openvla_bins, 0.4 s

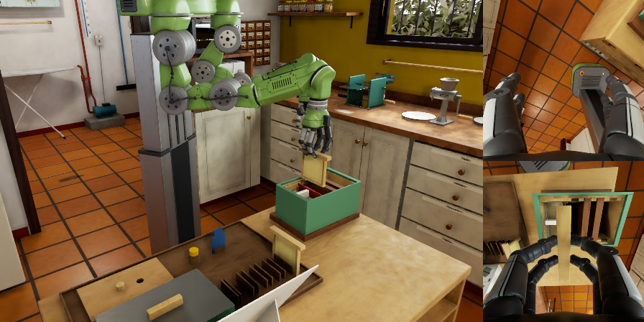R 244 -30 1234, 1 93 37, 82 -22 53, 15, tips 19 -14 147, 18 16 147, -18 16 146, -18 -15 146. L 295 -185 1686, 1 93 38, -40 35 -85, 126, tips 18 74 147, 18 -74 147, -18 -74 147, -18 74 147. Base. Camera 725, -1 -93 -38

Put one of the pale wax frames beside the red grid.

140 134 153 128 128 128 0 128 128 128 128 128 128 128 128 128 128 128 128 128 128 128 128 128 128 255 128 128 128 128 128 128 128 128 128 128 128 128 128 128 128
